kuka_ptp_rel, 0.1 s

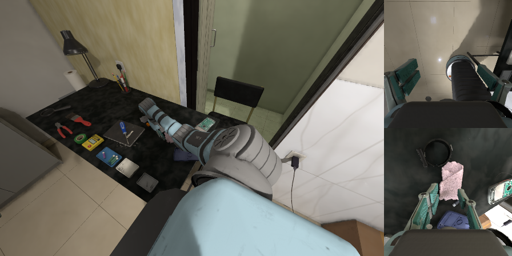R joints 38 22 60 4 -105 17, 436 -422 56, -13 -20 -97, -49 -84 24, 44. L joints 70 0 45 0 -115 0, 553 212 229, 0 0 -100, 0 -100 0, 120. Torso joints 391. Camera 59 -68 668, 33 -57 -75, -87 -50 0

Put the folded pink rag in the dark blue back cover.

R: PTP_REL {A1 -0.02, A2 -0.33, A3 -1.66, A4 -0.25, A5 1.68, A6 0.09}
R: GRIP(37.3)
